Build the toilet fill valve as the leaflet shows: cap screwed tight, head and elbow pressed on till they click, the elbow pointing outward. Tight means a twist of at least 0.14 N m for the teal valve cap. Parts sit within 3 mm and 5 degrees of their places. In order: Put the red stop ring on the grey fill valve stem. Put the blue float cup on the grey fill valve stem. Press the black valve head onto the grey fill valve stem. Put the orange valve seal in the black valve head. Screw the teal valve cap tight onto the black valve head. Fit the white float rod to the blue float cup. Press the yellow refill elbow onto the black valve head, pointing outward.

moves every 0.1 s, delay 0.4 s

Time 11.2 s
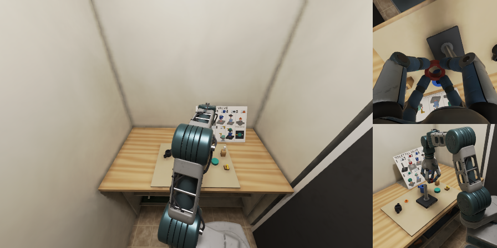C537 R525641375500600501462499593032t500474656i526500657m500526657r474500657e505559307

hold
Ri464501478r536501478
Ri464501478r536501478
R501501499500499501500i464501478r536501477
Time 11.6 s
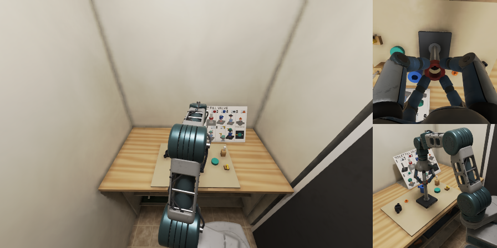C537 R514641379500600502427499569032t500474656i526500657m500526657r474500657e502560309

R502503498501498501500i464501478m500464477r536501477
R502505499i464501478r536501477
R500506500i464501478r536501477
R500506500i464501478r536501478
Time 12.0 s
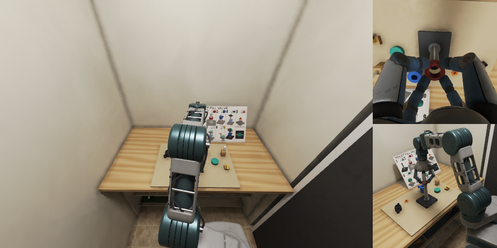C537 R514641379500600501428499569032t500474656i526500657m500526657r474500657e502560309

R500506500i464502478r536502478
R500505500i464502478r536502478
R500505500i464502478r536502478
R500506500i464502478r536502478
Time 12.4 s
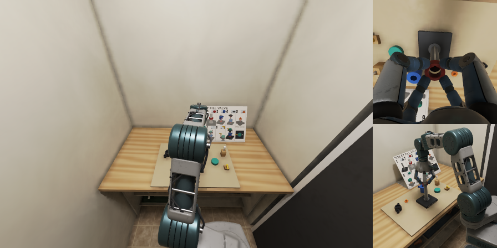C537 R514643379499600502426498568032t500474656i526500657m500526657r474500657e502560309

R500506500i464502478r536502478
R500504500i464502478r536502478
R500502499i464502478r536502478
R500501499i464502477r536502477
